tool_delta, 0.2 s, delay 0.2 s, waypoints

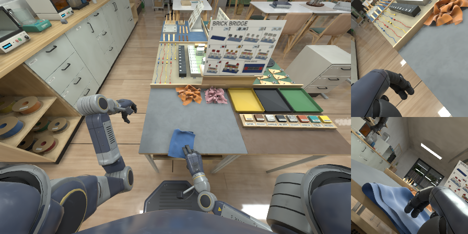R 59 647 211, -17 73 66, -18 -68 71, 49, tips 15 15 124, 24 79 125, 6 79 125, -10 40 66, -22 39 60. L -236 502 366, -1 100 0, -20 0 -98, 55, tips 15 -12 124, 24 -82 125, 6 -82 125, -10 -40 66, -21 -40 59. Base. Head 0 54. Camera 645, 0 81 58, 100 0 0

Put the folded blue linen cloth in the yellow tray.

R499507506501500500501t500500501i501500500m500500500r500500500l500500500 L500500500499501499501t500500500i500499500m500500500r500500499l500500499 B500500500 E502500
